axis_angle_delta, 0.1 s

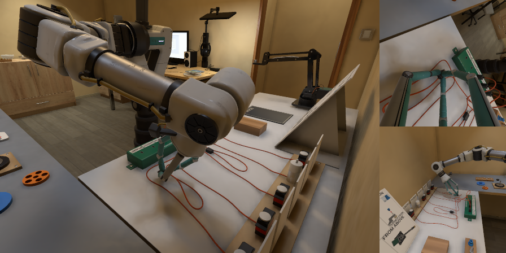R 487 -339 37, -60 4 -80, -35 89 31, 7, tips 0 -13 198, 3 1 197, -11 8 199. Camera 822 -641 358, -58 71 -40, 77 64 1

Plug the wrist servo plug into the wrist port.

position: -0.2 0.0 2.8; rotation: 0.48 -0.49 0.73 7.5; gripper: 0.4; thumb: 0.0 1.6 -0.6; index: -1.0 -0.7 -0.5; middle: 1.9 -1.8 -1.0
